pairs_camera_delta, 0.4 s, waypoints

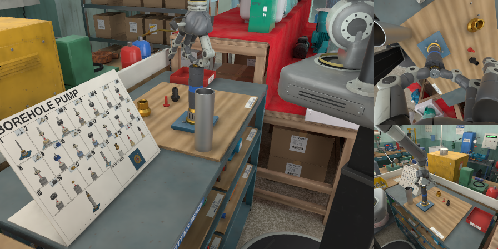R 30 -210 1037, -1 87 48, -56 -41 72, 19, tips 0 -25 157, 30 113 166, 0 18 159, -30 113 166. Base. Camera 546, 0 -88 -47

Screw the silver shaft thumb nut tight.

position x=+1 y=+0 z=+0 rotation rx=+0.0 ry=+32.1 rz=+16.9 grip=-15 thumb thumb_x=+0 thumb_y=+14 thumb_z=-6 index index_x=+0 index_y=-13 index_z=+8 middle middle_x=+0 middle_y=-21 middle_z=-10 ring ring_x=+0 ring_y=-13 ring_z=+8 | base forward=+0 left=+0 turn_left=+0.0
